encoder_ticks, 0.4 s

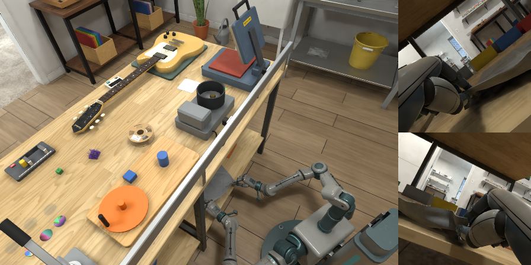R joints 77 32 78 106 -46 54 -70, 591 108 249, 60 56 -58, 60 16 78, 0, tips 18 48 121, 21 59 122, 5 41 120, -8 29 64, -17 31 56. L joints 139 93 19 127 -31 57 -92, 567 349 246, 67 14 -73, -71 -16 -69, 0, tips 18 -51 120, 26 -57 122, 6 -51 123, -8 -28 64, -17 -31 57. Torso joints 79. Camera -66 728 1782, 58 -32 -75, -53 -85 -4
2923,2414,2936,3255,1527,2664,1255,0,18,48,121,21,59,122,5,41,120,-8,29,64,-17,31,56,3631,3105,2270,3497,1692,2699,996,0,18,-51,120,26,-57,122,6,-51,123,-8,-28,64,-17,-31,57,79

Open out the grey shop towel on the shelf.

2928,2418,2935,3265,1530,2669,1250,0,15,40,121,22,56,121,6,57,122,-8,31,72,-17,31,66,3631,3105,2270,3497,1692,2698,996,0,22,-82,98,19,-35,112,4,-32,111,-8,-28,63,-17,-31,57,79
